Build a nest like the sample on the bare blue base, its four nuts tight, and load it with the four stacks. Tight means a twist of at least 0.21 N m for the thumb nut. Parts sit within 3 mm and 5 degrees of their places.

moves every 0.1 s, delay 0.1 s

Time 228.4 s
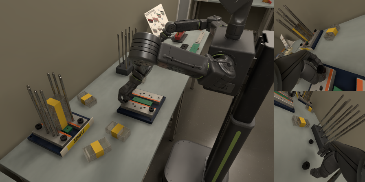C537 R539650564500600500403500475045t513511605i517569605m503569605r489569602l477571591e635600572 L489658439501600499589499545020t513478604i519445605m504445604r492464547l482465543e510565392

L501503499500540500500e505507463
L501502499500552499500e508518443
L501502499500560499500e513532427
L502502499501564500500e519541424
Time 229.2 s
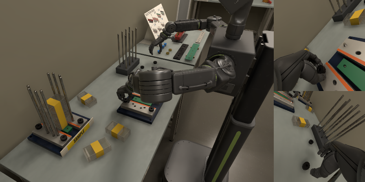C537 R539650563500600500403500475045t513511605i517569605m503569605r489569602l477571591e635600572 L489658439501600497576497435020t512478604i519445605m504445604r492464547l482465543e518579359

L501502499502549501500e503515493
L500501499502548501500e499523497
L500501499502549500500t502483495i499511497e494523504
L500501499501553499500
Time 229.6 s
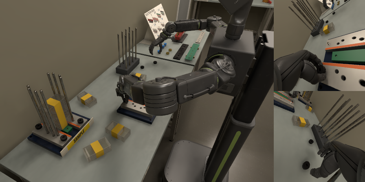C537 R539650564500600500403500475045t513511605i517569605m503569605r489569602l477571591e635600572 L489658438499600497525498403020t513478604i519445605m504445604r492464547l482465543e521584354

L501501499501558499500
L501501500501562499500
L501501499502564499500e476509541
L501501499501565499500e476503548
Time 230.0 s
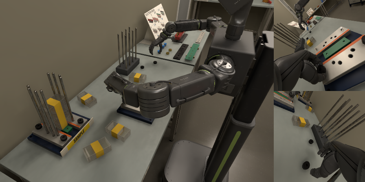C537 R539650564500600500403500475045t513511605i517569605m503569605r489569602l477571591e635601572 L489658438498600498461498408020t513477604i519445605m504445604r492464547l482465543e516591360

L501501500501564499500e477499553
L502502500500557499500e481487554
L502502500500546499500e486472554
L501501499500531500500e492471542
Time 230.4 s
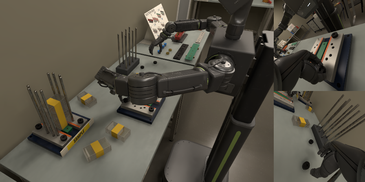C537 R539650564500600500403500475045t513511605i517569605m503569605r489569602l477571591e635600572 L489659439499600501409499458020t513478604i519445605m504445604r492464547l482465543e508590376

Lt499482495i499509498m501506498e497481525
hold
hold
hold
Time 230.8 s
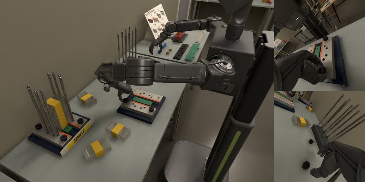C537 R539650564500600500403500475045t513511605i517569605m503569605r489569602l477571591e635600572 L489659439499600501401499484020t513478604i520446605m505446604r492464547l482465543e507582386

Lt500484496i499508498m500506498
Lt501493498i499504499m500503499
Lt501500500i500499500m499500500
Lt500501500m500499500
Lt500501500i500498500m500498500
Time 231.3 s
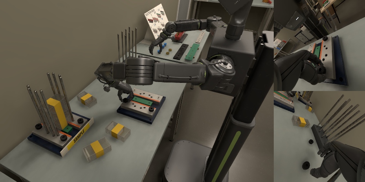C537 R539650564500600500403500475045t513511605i517569605m503569605r489569602l477571591e635600572 L489659439499600501401499484022t512479604i520445605m505445605r492464547l482465543e507582386

Lt500502500i500498500m501498500
Lt500504500i500496500m500496500
Lt500506500i500492500m500493500r500501504l500500502
Lr500501503l500501503
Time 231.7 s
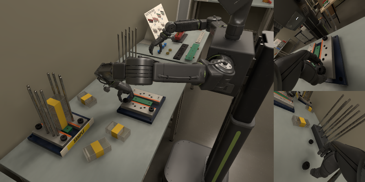C537 R539650564500600500403500475045t513511605i517569605m503569605r489569602l477571591e635600572 L489659439499600501401499484027t512482604i520442605m506442605r492464547l482465543e507582386

Lt501502500r500502506l500502505
Lr500500503l500501503
Lr500500503l500500503
Lr500500503l501500503
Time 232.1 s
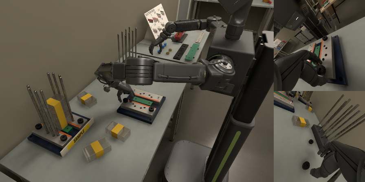C537 R539650564500600500403500475045t513511605i517569605m503569605r489569602l477571591e635600572 L489659439499600501401499484038t513486604i520435605m505436605r492466552l482467547e507582386

L500500499500493500500
L500500499500482500500
L501500499500466500500e506511469
L501500499500452500500e511518454
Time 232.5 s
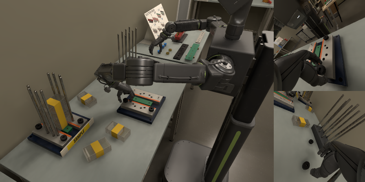C537 R539650564500600500403500475045t513511605i517569605m503569605r489569602l477571591e635600572 L489659439499600501403499477038t513486604i520435605m505436605r492466555l482467550e507583385

L501500498500443500500e517523444
L501499498500438500500
L501498498501437501500
L501498499501437501500
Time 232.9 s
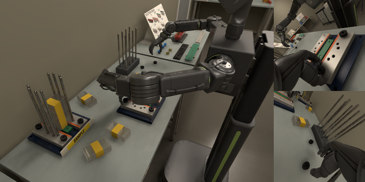C537 R539650563500600500403500475045t513511605i517569605m503569605r489569602l477571591e635600572 L489659439499600499434498425038t513486604i520435605m505436605r492466555l482467550e512588368

L501499499501440500500e522501465
L501499500502443500500e518500474
L502499500502446500500e515504479
L503499501501447501500e511511484
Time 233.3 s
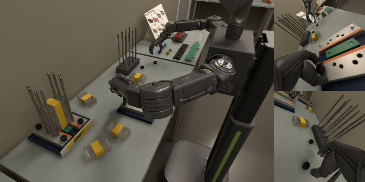C537 R539650564500600500403500475045t513511605i517569605m503569605r489569602l477571591e635600572 L489659438500600497501497400038t513486604i520435605m505436605r492466555l482467550e519588355

L502498501501446501500e506519490
L500498501501442502500e499519499
L499498500501439502500e490513511
L499498501501437502500e481506525
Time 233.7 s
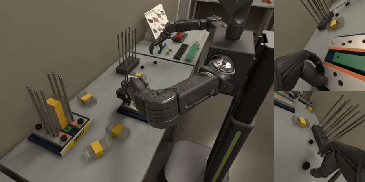C537 R539650563500600500403500475045t513511605i517569605m503569605r489569602l477571591e635600572 L490659438502600497561497420038t513486604i520435605m505436605r492466555l482467550e522592351

L499498501501437502500e474499537
Re499498500 L500499502500437502500e469484552
L501500502499437501500e467453572
L501500500498437501500e474432588
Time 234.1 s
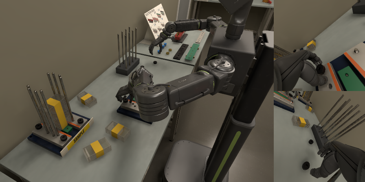C537 R539650563500600500403500475045t513511605i517569605m503569605r489569602l477571591e635600572 L490659439502600500598498483038t513486604i520435605m505436605r492466555l482467550e515593361

L498497497497438502500e486430590
L498496495497446502500e496449574
L499496496498458501500m500499501e501468554
L500498497498475500500e502483533
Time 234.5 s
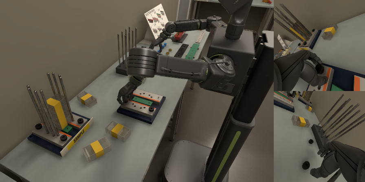C537 R539650564500600500403500475045t513511605i517569605m503569605r489569602l477571591e635600572 L490660439502600501586498552038t513486604i520435605m505436605r492466555l482467550e508572389

L500499498499488500500
hold
hold
hold
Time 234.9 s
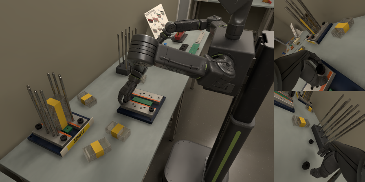C537 R539650564500600500403500475045t513511605i517569605m503569605r489569602l477571591e635600572 L489659439501600501572499569038t513486604i520435605m505435605r492466555l483467550e509568396

Lt500497500i500503500m500503500
Lt500495500i500505500m500505500
Li500505500m500505500
Lt500496500i500505500m500505500
Lt500496500i500505500m500505500
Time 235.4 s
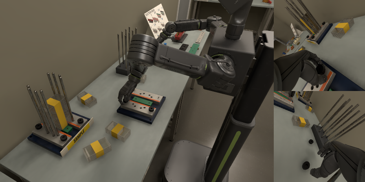C537 R539650564500600500403500475045t513511605i517569605m503569605r489569602l477571591e635600572 L489659439501600500572499569030t513482604i520439605m505439605r492466555l483467550e509568397

Li500505500m500505500
Lt500496500i500505500m500505500
Lt500499500i500501500m500501500
Lt500493498i499504499m500504498r500500499l500500499
Lt501486496i499507498m500507497r500500497l500500498
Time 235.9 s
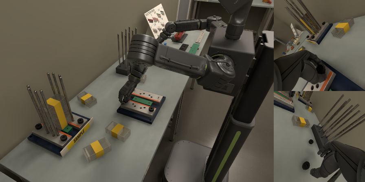C537 R539650564500600500403500475045t513511605i517569605m503569605r489569602l477571591e635600572 L489659439501600500572499569023t513479605i520444606m505443606r492466555l483467550e509568397

Lt501482494i498509497m499509496
Lt501483495l500500498
Lt501483495i498510497m499510497r500500498l500500498
Li499510497r500500498
Lt502483495r500500498l500500498
hold
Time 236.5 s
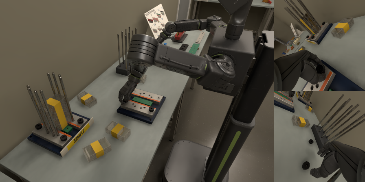C537 R539650564500600500403500475045t513511605i517569605m503569605r489569602l477571591e635600572 L489659439501600500572499569020t513477604i520445605m504444605r492466551l482467547e509568397

L501499499500501500500r499500498l500499498
L501499499500510500500e502493500
L501499499500522500500e504490494
L501500499500538500500r500499498l500499498e506489482
L501500499500551500500e506497464
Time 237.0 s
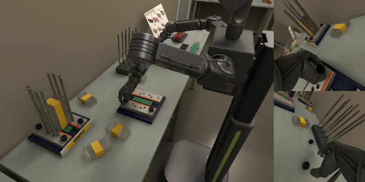C537 R539650564500600500403500475045t513511605i517569605m503569605r489569602l477571591e635600572 L489659439501600500582499557020t513478604i520445605m504445605r491466549l482466545e510565394

L501500499500559500500e507508445
L502500499501562500500e509524429
L502500499501563500500e514537420
L502499499501563500500t500483495r500499499e520544423
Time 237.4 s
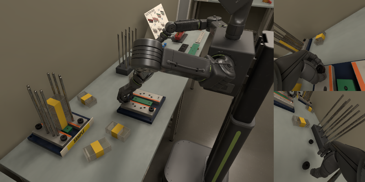C537 R539650564500600500403500475045t513511605i517569605m503569605r489569602l477571591e635600572 L489659439502600499600498501020t513477604i520445605m504445605r492465547l482465543e512568380

L502499498501563500500e524542435
L502500498501562500500e522534453
L501500498501557500500e515518473
L501499499502552501500e507509488
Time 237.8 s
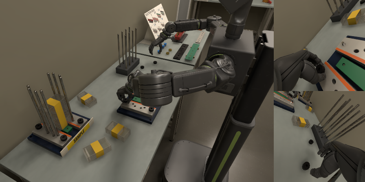C537 R539650563500600500403500475045t513511605i517569605m503569605r489569602l477571591e635600572 L490660438502600497574497433020t512476604i520445605m504444606r492464547l482465543e519581357

L499498499502548501500t502484495i498510497e502512495
L498497501502549500500i499508498m501507497e497521500
L498497501502551500500
L499497502503555499500
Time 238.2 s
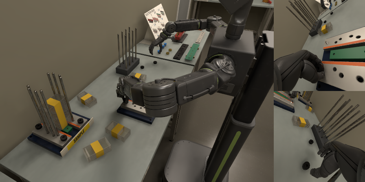C537 R539650563500600500403500475045t513511605i517569605m503569605r489569602l477571591e635600572 L490660438499600496522496403011t513471603i520448605m504448605r492464547l481465543e520585354

L500497502503559499500t501487496i499509498m500507497
L501496502503562499500e478511535
L501496502502564499500t501486495m500508497e476505543
L501496503502564499500t500486495i498509497e476501549
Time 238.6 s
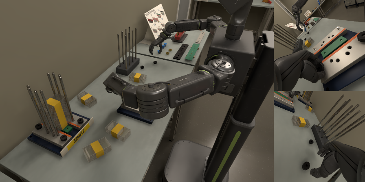C537 R539650563500600500403500475045t513511605i517569605m503569605r489569602l477571591e635600572 L489660438498600498456497410010t515471603i521449605m505448605r492464547l481465543e515591361

L501496503501562498500m500509496e478495554
L501497504501554498500e482482555
L502497505500543498500e487470554
L501496504500526499500e493472539
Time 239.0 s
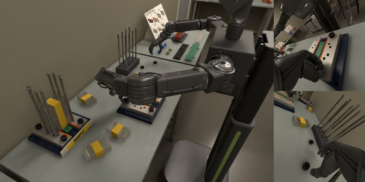C537 R539650563500600500403500475045t513511605i517569605m503569605r489569602l477571591e635600572 L489660437498600500408498462006t518469602i520451605m505448605r492464547l481465543e508590377

L501496504500513499500e497483523
L502496504
Li498508497
hold
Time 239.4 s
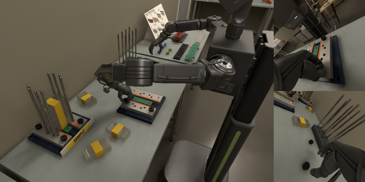C537 R539650563500600500403500475045t513511605i517569605m503569605r489569602l477571591e635600572 L488660438498600500401499485006t520468602i520450605m505448605r492464547l481465543e506583386

hold
Lt494495498i499504498m500505497r500500502l500500501
Lt493507501i500494500m500496499r500501504l501501504
Lt493516502i500487500m500489499r500501506l501502507
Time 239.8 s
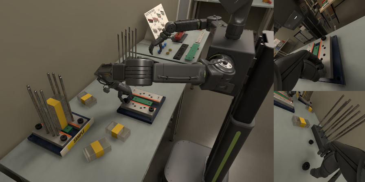C537 R539650563500600500403500475045t513511605i517569605m503569605r489569602l477571591e635600572 L488660438499600500401499485007t520469602i520450605m505448606r492464548l481465543e506583386

Lt493517502i500485501m500488500r500500506l501502505
Lt493515501i500488500m500490500r500501505l500501503
Lt497507500i500496500m500496500l500500501
Lt500501500
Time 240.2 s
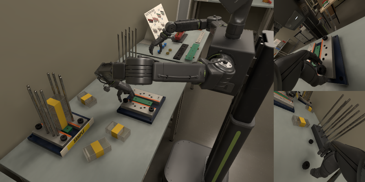C537 R539650564500600500403500475045t513511605i517569605m503569605r489569602l477571591e635600572 L489659439499600500401499485040t512487604i520434605m505435605r492466555l482467549e506583387

Lm500501500
hold
L501500499500499500500
L501500499500490500500
L501500498500479500500
